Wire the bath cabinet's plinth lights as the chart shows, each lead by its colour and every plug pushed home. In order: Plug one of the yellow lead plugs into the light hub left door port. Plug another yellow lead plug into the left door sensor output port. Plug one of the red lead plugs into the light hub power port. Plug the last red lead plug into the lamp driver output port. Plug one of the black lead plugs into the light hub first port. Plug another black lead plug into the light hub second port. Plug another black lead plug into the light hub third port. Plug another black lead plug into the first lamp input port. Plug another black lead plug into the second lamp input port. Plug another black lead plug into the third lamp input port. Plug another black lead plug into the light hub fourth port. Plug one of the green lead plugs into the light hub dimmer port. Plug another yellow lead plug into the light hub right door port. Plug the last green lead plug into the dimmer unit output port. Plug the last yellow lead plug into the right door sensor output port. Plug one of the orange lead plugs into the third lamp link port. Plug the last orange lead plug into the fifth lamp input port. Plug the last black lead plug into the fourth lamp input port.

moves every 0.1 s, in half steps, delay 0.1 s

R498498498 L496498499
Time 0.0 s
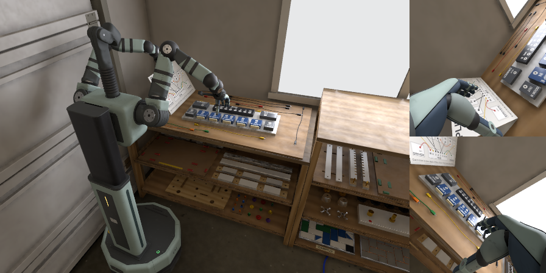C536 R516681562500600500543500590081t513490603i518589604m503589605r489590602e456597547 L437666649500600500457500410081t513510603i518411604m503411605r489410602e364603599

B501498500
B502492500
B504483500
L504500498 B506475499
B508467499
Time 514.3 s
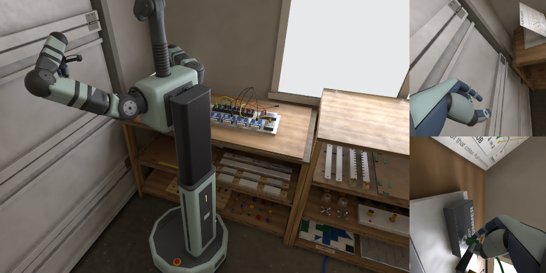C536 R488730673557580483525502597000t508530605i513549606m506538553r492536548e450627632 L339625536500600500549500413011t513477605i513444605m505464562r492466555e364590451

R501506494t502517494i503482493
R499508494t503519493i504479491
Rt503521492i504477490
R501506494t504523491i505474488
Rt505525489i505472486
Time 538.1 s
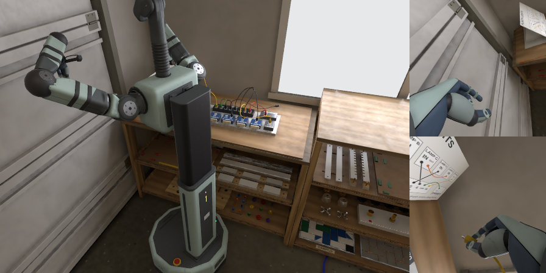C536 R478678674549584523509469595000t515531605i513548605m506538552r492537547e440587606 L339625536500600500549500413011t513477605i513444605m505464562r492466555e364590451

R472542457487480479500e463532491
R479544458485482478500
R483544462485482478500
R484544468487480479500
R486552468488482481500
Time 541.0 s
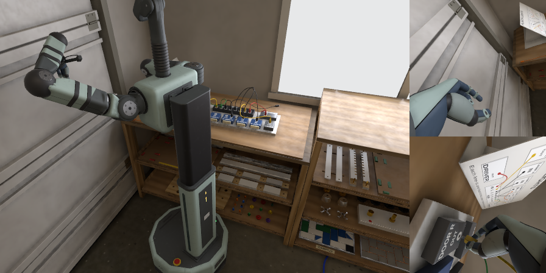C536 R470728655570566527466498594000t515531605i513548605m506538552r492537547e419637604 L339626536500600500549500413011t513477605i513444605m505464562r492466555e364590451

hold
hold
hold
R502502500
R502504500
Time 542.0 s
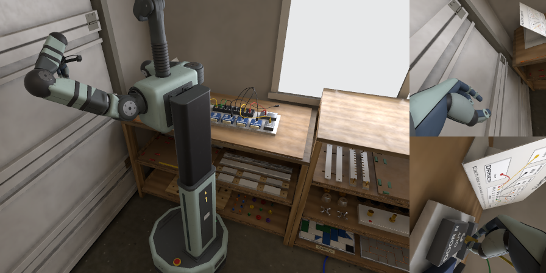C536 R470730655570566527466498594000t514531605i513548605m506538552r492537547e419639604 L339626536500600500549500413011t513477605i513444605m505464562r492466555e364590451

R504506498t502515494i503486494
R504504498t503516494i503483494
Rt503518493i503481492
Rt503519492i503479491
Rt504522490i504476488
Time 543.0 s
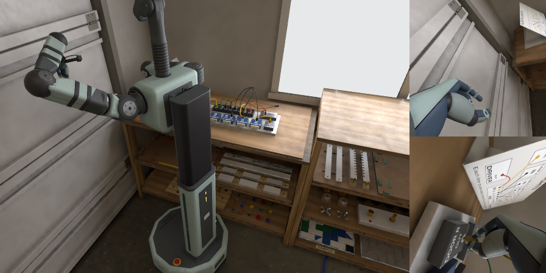C536 R469730655570566527466498594000t513532604i514548605m506538552r492537547e419640604 L339626536500600500549500413011t513477605i513444605m505464562r492466555e364590451

hold
R503508496
R503510496
R503512496
hold
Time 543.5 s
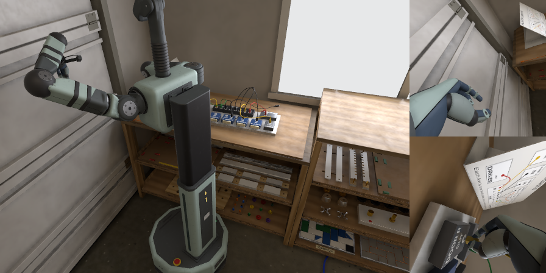C536 R469731655571565527466497594000t512533604i513549606m506538552r492537547e419640603 L339626536500600500549500413011t513477605i513444605m505464562r492466555e364590451

R503510496t507527485
hold
hold
hold
hold
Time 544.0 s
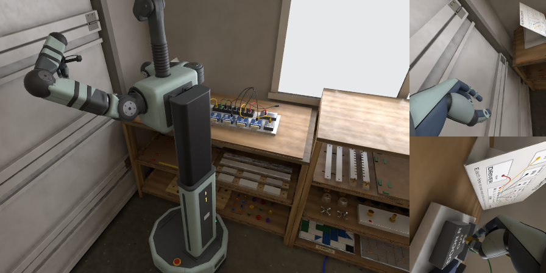C536 R469731655571565527466497594000t513533604i513549606m506538552r492537547e419641603 L339626536500600500549500413011t513477605i513444605m505464562r492466555e364590451

hold
R506512497
R508514497
R509514495
R507514495
R505512495
R505512493
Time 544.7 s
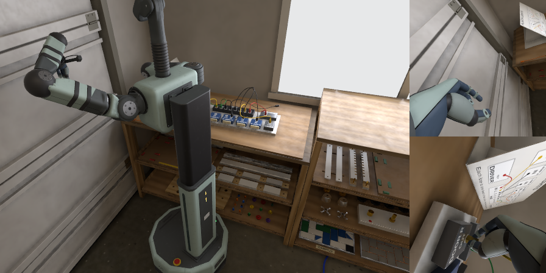C536 R470732654571565527466497594000t514533604i513549606m506538552r492537547e419642603 L339626536500600500549500413011t513477605i513444605m505464562r492466555e364590451

hold
Rt506526486i507469482
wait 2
R505516493
R505518493
hold
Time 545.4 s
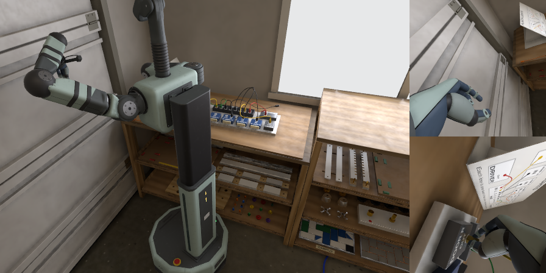C536 R470732654571565528466497594000t513534603i513549606m506538552r492537547e419642603 L339626535500600500549500413011t513477605i513444605m505464562r492466555e364590451

hold
hold
R505512495
R504508498
R502502500
R502500502
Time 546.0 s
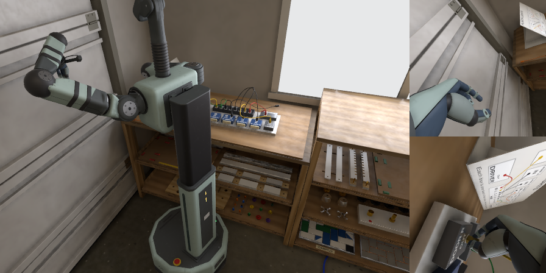C536 R470732654571565527466497594000t514534603i513549606m506538552r492537547e419642604 L339626536500600500549500413011t513477605i513444605m505464562r492466555e364589451

R502500502t506526487i507468481
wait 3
Rt503515494i503483493
Rt500501500i500501500
Rt500499500
hold
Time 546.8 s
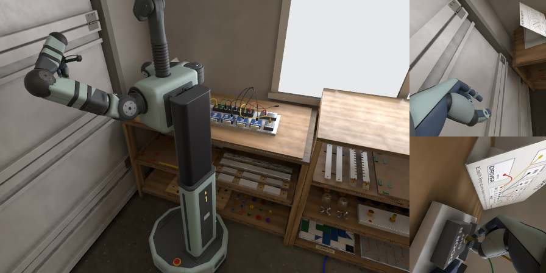C536 R470732655570566527466498594000t514531604i514550606m506538552r492537547e419641604 L339625536500600500549500413011t513477605i513444605m505464562r492466555e364590451

Ri500500499
Rt501499500
Rt500495499i499504499
Rt499491500i499507500m500500502r500499504
Rm500499506
Rt499496500i500503500m500499505r500499504
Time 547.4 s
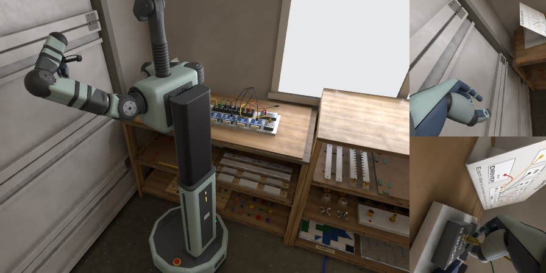C536 R470732655570566526466498594009t514524604i513555605m506538553r492536549e419641604 L339625536500600500549500413011t513477605i513444605m505464562r492466555e364590451

Rm500499506r500499504
Ri500499500m500500504r500499504
R498494498t499500500m500500504r500499504
R489484495
R481472490e496464499
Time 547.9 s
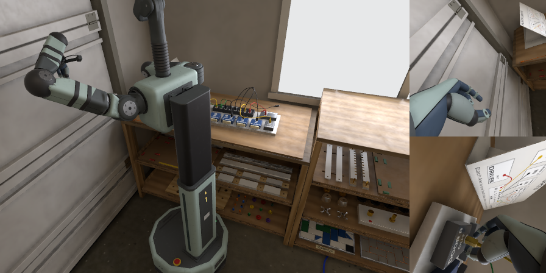C536 R469731654570566526466498594012t513522604i513557605m506536561r492534555e419640604 L339625536500600500549500413011t513477605i513444605m505464562r492466555e364590451

R472460485e501448506
R466454484500504500500
R464452484500508502500
R462452485499514506500
R460450487497522508500
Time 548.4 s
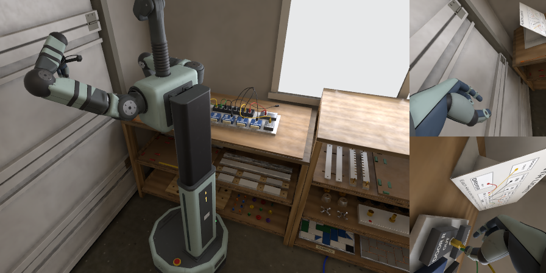C536 R460720651571567524470498595012t512522604i513557605m506536562r492534556e418627602 L339626536500600500549500413011t513477605i513444605m505464562r492466555e364589450

R462452489497526510500
R465454490497526510500
R466456490497526510500
R465458490497526510500
R469462492497526510500
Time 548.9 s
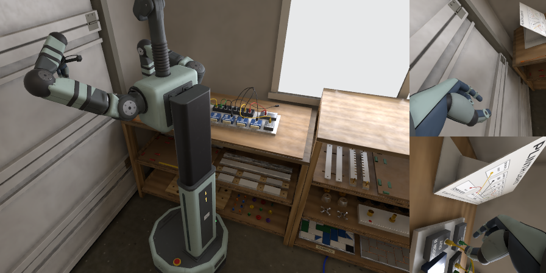C536 R448707647567574504496498600012t512522604i513557605m506536562r492534556e421607599 L339626536500600500549500413011t513477605i513444605m505464562r492466555e364589450

R473466493497524510500
R479472495497520508500
R483480496497516506500
R492488499499510504500
R498494500
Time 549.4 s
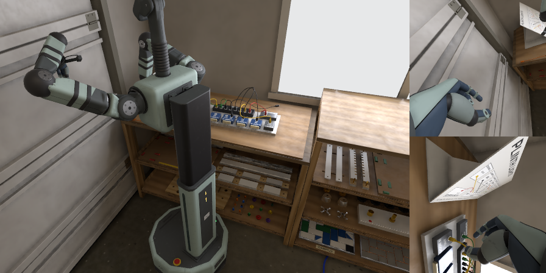C536 R442701645561579492512501599012t512522604i513557605m506536562r492534556e424600599 L339626536500600500549500413011t513477605i513444605m505464562r492466555e364589450

hold
hold
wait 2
R504502501
hold
R504500499
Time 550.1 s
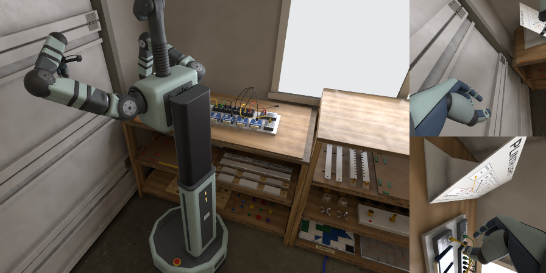C536 R442700645561579492513501599012t512522604i513557605m506536562r492534556e424600599 L339626536500600500549500413011t513477605i513444605m505464562r492466555e364589450

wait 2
B499501501
B493507501
B483518500
B473528499
B468533500
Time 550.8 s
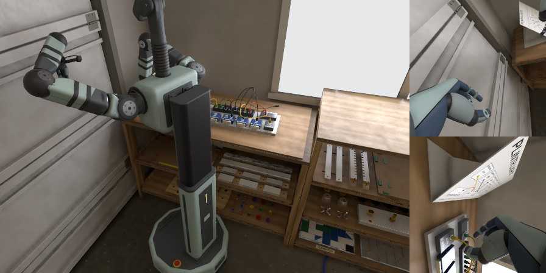C536 R442701643561579491513501599012t512522604i513557605m506536562r492534556e425600594 L339626533500600499549500413011t513477605i513444605m505464562r492466555e365589445

B468533501
B475526500
B486515500
hold
hold
